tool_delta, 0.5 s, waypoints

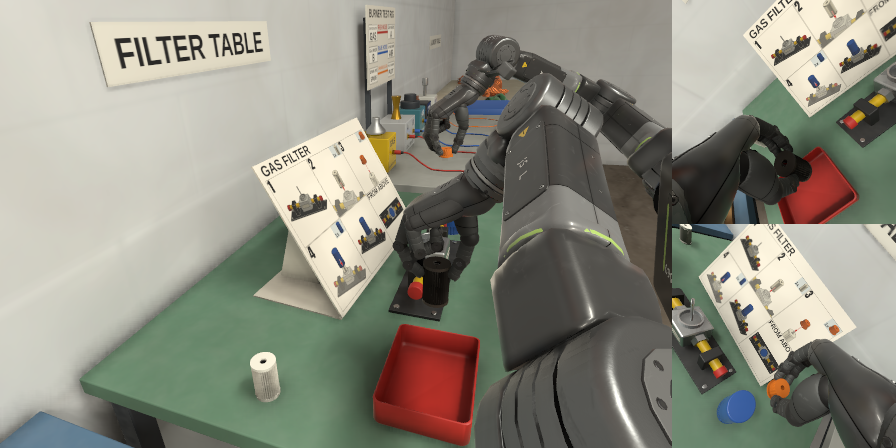R 238 257 938, 1 100 0, -100 1 -4, 19, tips 15 29 124, 23 62 126, 6 63 126, -10 43 56, -22 41 51. L 115 286 471, 0 100 0, 89 0 -46, 27, tips 15 -24 124, 24 -67 126, 6 -66 125, -10 -43 56, -22 -42 51. Base. Camera 459, -2 42 91, 100 5 0

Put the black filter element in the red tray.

R500500500500500500485t501517495i498490497m500492497r500499500l500500500 L460510560499500500485t501484496i499509498m500507498r500500500l500500500 B500500500
